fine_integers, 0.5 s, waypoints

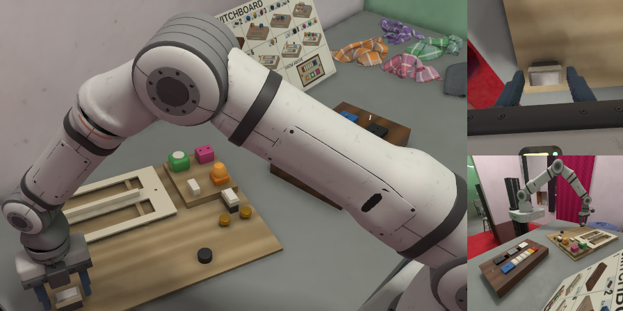R 570 335 44, 0 0 -100, -28 -96 0, 59. Base. Camera -36 465 788, 59 -51 -62, -66 -75 -1
56988,33452,4447,31085,-4444,19,5900,0,0,0

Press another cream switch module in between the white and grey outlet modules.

56985,33433,4436,31085,-4436,16,3200,-18,0,1
